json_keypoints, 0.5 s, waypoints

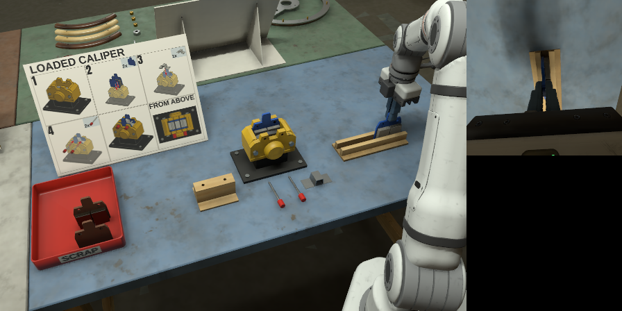R 205 -505 910, 0 0 -100, -69 72 0, 4. Base. Camera 162 482 1661, 34 -63 -70, -90 -44 -4
{"arm": {"points": [204.8, -505.1, 1030.1, 213.0, -513.9, 910.1, 196.1, -496.2, 910.1]}, "base": [0.0, 0.0, 0.000]}

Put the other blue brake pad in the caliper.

{"arm": {"points": [203.7, -504.5, 1092.6, 210.4, -512.0, 972.6, 196.5, -497.0, 972.6]}, "base": [-0.1, 0.0, 0.000]}
